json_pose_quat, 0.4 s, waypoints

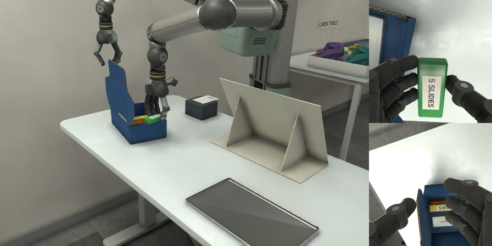R 623 -201 1016, 0 0 -100, -99 -13 0, 34, tips 0 -27 145, 23 25 146, 0 25 147, -23 25 147. L 493 170 879, 0 0 -100, -34 94 0, 29, tips 0 25 144, 23 -22 146, 0 -21 146, -23 -20 146. Base. Camera 822 1363 1361, -32 -87 -38, -94 34 2
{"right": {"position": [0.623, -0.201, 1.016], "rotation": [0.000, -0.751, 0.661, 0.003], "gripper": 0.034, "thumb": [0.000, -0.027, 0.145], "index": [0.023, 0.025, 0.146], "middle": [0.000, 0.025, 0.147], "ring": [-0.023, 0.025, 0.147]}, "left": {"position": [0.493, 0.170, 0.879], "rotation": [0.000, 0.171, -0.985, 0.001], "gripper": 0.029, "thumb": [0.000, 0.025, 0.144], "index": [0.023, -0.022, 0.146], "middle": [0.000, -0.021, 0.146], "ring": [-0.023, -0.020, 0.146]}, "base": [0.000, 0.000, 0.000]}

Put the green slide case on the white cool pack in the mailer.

{"right": {"position": [0.623, -0.202, 1.016], "rotation": [0.001, -0.751, 0.661, 0.003], "thumb": [0.000, -0.027, 0.144], "index": [0.023, 0.024, 0.146], "middle": [0.000, 0.025, 0.146]}, "left": {"position": [0.524, 0.050, 0.860], "rotation": [0.001, 0.075, -0.997, 0.000], "gripper": 0.014, "thumb": [0.000, 0.012, 0.140], "index": [0.023, -0.016, 0.145], "middle": [0.000, -0.013, 0.144], "ring": [-0.023, -0.012, 0.144]}}
